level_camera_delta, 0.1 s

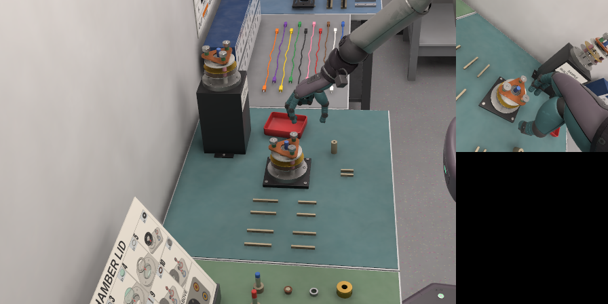R 138 996 1465, -1 100 -1, -99 -1 17, 61, tips 15 9 124, 24 85 125, 7 85 125, -10 41 66, -21 39 60. Base. Camera 1180, -5 60 80, 100 8 0

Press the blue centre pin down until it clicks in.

R538482488499487500511t500496500i500504500m500504500r500500500l499500500
